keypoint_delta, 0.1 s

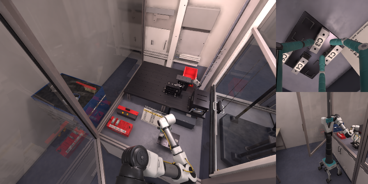R 255 1149 450, 0 100 0, 26 0 97, 43, tips 0 -28 199, 24 14 200, -24 14 199. Base. Head -80 49. Camera 1293, 0 75 66, 100 0 0

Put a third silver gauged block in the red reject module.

R500503500501499505498499496t500499500i499500499m500500500 E501500
